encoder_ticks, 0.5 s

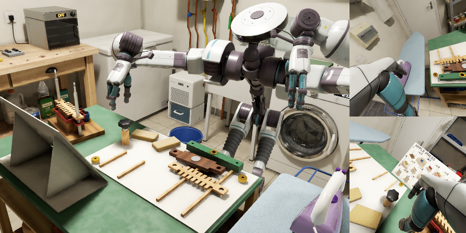R joints 111 76 -51 121 74 -84 40, 672 -378 166, 2 0 -100, 100 4 2, 43, tips 21 14 153, 21 101 155, 9 54 93. L joints 151 65 -70 136 91 -112 86, 514 252 286, 0 0 -100, -94 -34 0, 119, tips 21 14 152, 30 -130 154, 6 -130 154. Torso joints 281. Camera 1583 394 684, -78 -44 -44, -50 87 3
3307,2911,1468,3424,2890,1097,2502,43,21,14,153,21,101,155,9,54,93,3768,2786,1255,3598,3083,775,3027,119,21,14,152,30,-130,154,6,-130,154,281

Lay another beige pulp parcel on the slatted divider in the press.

3275,2885,1440,3538,2854,1133,2566,43,21,15,153,21,101,155,9,54,93,3768,2785,1254,3598,3083,775,3029,119,21,14,152,30,-130,154,6,-130,154,281
